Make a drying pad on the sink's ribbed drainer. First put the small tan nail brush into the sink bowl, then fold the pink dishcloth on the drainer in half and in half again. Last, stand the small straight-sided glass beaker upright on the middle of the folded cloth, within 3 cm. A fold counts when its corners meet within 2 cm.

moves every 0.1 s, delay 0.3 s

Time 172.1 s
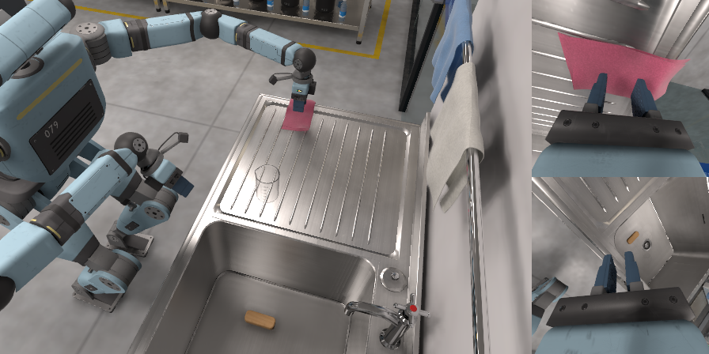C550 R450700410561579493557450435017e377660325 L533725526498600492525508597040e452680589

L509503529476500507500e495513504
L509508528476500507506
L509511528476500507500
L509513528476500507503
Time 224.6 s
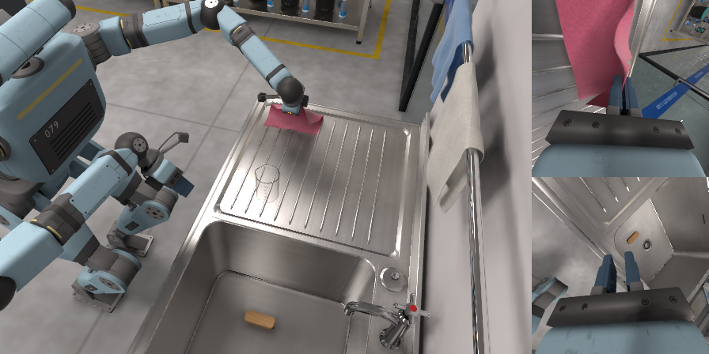C550 R450700410561579493557450435017e377660325 L528713514517579559522439576002e459657564

hold
hold
hold
hold
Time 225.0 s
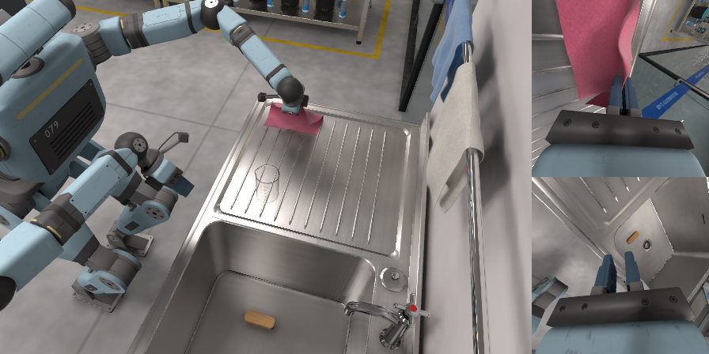C550 R450700410561579493557450435017e377660325 L528713514517579559522439576002e459657564

hold
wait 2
L501505499503496495500
L502509499505491490500
L502511499505490489500
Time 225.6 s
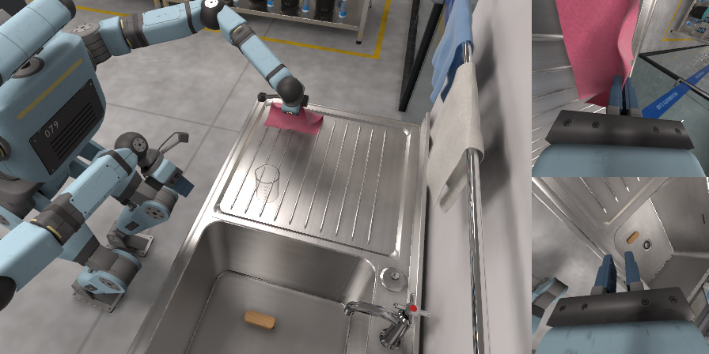C550 R450700410561579493557450435017e377660325 L528713514517579559522439576002e459657564

L502510499504491490500
L500510498504493492500
L499510497504496494500
L499510495504498497500
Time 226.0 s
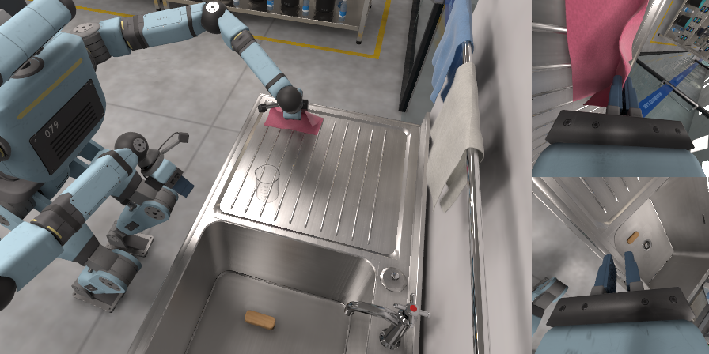C550 R450700410561579493557450435017e377660325 L529717514520573566505432573002e460659561

L499509495504499498500
L498510495503500499500e501502491
L498509496503500499500
L499505497
